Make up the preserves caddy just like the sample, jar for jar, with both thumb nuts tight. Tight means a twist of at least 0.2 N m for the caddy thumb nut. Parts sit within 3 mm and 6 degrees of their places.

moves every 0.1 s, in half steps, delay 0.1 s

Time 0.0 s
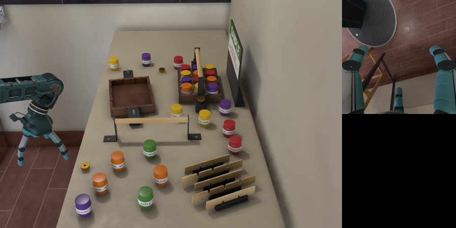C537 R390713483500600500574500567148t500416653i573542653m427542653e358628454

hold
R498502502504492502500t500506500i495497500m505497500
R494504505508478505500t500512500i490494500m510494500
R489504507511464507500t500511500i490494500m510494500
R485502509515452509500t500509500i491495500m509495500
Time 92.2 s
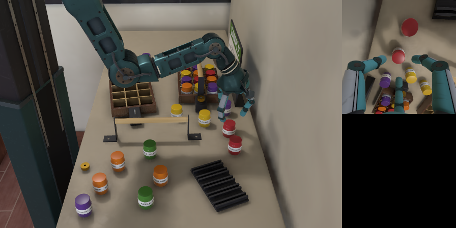C537 R546679493499600501400499509066t500459652i536521652m464521653e464632481

R500512500
R498506500
hold
hold
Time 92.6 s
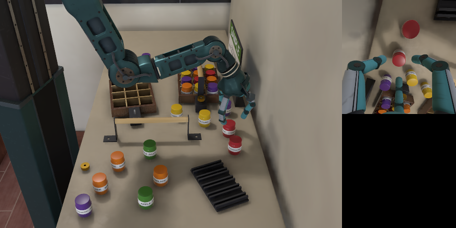C537 R546681492500600500400500509066t500459652i536521652m464521653e464632481

hold
R500516502t500505500i496498500m505497500
R500532502
R498538500t500505500i496498500
R498534500t500505500i496498500m505497500
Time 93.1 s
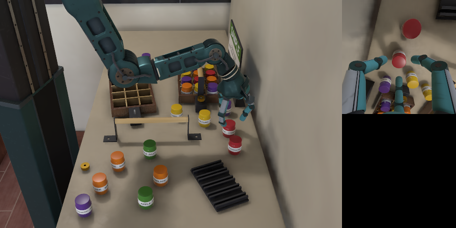C537 R546684493500600500400500509060t500462652i534519652m467519653e464632481

R500524500t500505500i496498500m505497500
R500510500t500505500i496498500m505497500
R500502500t500505500i496498500m505497500
Rt500505500i496498500m505497500
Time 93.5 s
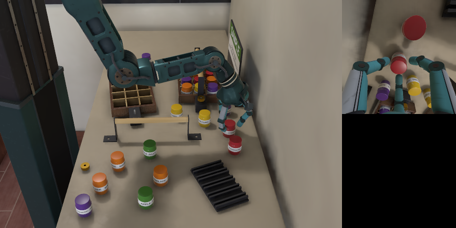C537 R546689493500600500400500509048t500468652i529517652m473516653e464632481

Rt500505500i496498500m505497500
Rt500505500i496498500m505497500
Rt500505500i496498500m505497500
Rt500499500i496498500m501500499
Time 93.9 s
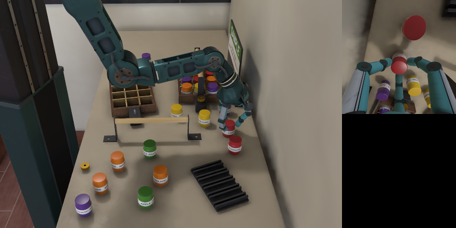C537 R546689493500600500400500509038t500473653i525515652m478513653e463632481

Rt500501500i499500500m503498499
Rt500513494i486492493m517490491
Rt500524489i475485486m528484483
Rt500524488i473484484m529483482
R500498500t500523489m528484483
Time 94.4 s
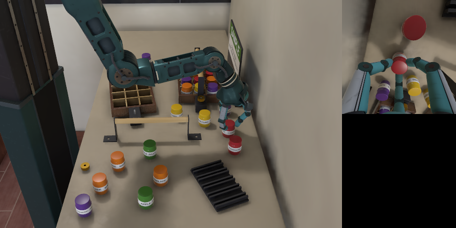C537 R546689493500600500400500509032t500476652i523513652m480511652e463632481

R500490500m527484483
R500480498
R498466500
R494452503
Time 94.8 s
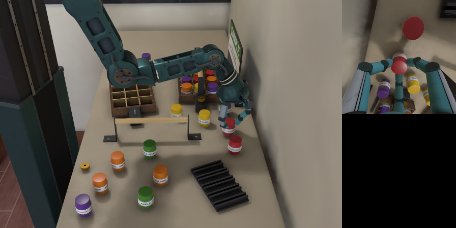C537 R546687492500600500400500509032t500476652i523513652m480511652e463632481

R477438516500498502500t500525487i471483482m530482480
R457434532500496502500t500528485i467481478m533480476
R434446547500496500500t500531483i464479475m536479473
R419464555500494500500
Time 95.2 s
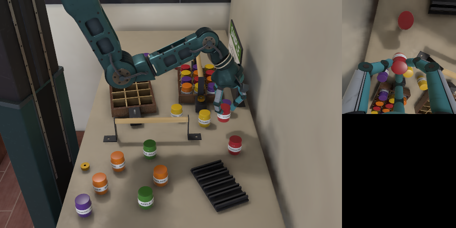C537 R539674497500600500400500507032t500476652i522513651m481511652e461633482

R411480559500494502500i465479475
R411490559500494502500i465479475
R409498558500494502500
R409502560500494502500
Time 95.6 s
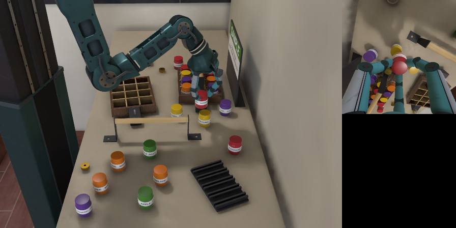C537 R521670509500600500400500502031t500476652i522513651m481511652e449636482

R408502562500494502500
R410500563500492502500
R410500561502492502500
R411498559502494502500
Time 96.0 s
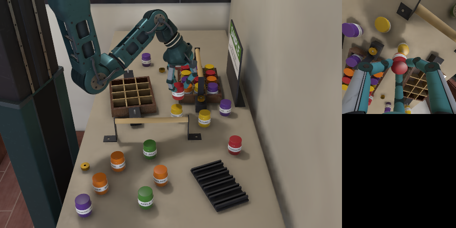C537 R501670522500600499400500497031t500476652i522513651m481511652e440637480

R409498558500494502500
R409496560500494502500
R410498563500494502500
R412502563502494502500
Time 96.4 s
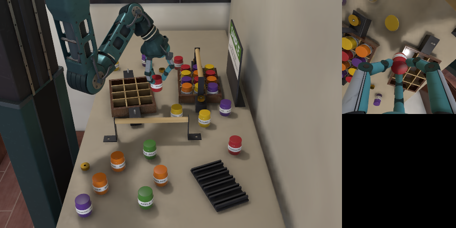C537 R482669534500600499400500493031t500476652i522513651m481511652e437637479

R410502563502492502500
R410502563500492502500
R410502563500494502500
R412502563500494502500
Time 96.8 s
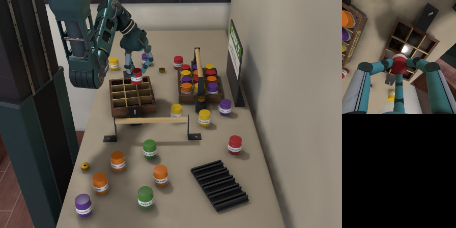C537 R462670547500600500401500488031t500476652i522513651m481511652e437637484

R415508557500494502500i465478474
R423514550500494502500i465478474
R445518535i465478474
R468520523502498502500i465478475
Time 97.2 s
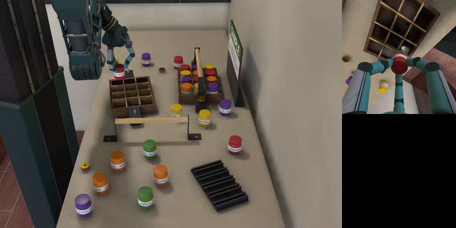C537 R445672559500600499401500484031t500476652i522513651m481511652e434636493

R487520511i465478475
R496516504i465478475
R500510500500498500500t500531482i465478474
R502506500i465478474
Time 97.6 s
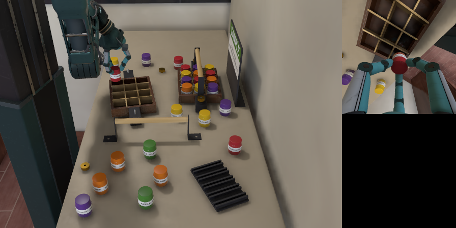C537 R442676561499600500401499483031t500476652i522513651m481511652e433635495

R502504500500500500500i465478475m535479474
Ri465478475m535479474
Ri465478475m535479474
Ri465478475m535478474
R500500500i465478475m535478474
R500508502i465478475m535478474
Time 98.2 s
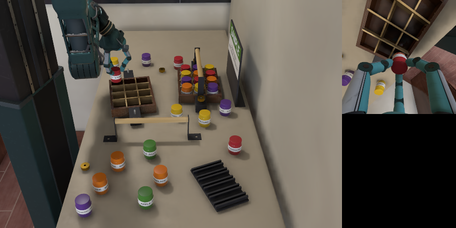C537 R443677561500600500401500483031t500476652i522513651m481511652e433635494

R502518502i465478475m535478474
R502524502i465478475m535478474
R502526500i465478475m535478474
R502528500i465478475m535478474
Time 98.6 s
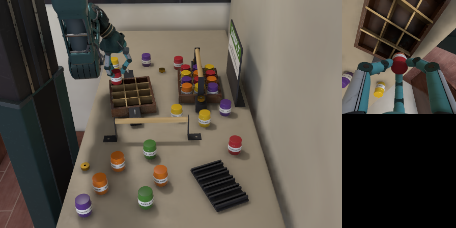C537 R443680561500600500401499483031t500476652i522513651m481511652e433635494

R502528498i465478474m535478474
R500520500i465478474m535478474
R500512500i465478474m535478474
Ri465478474m535478474
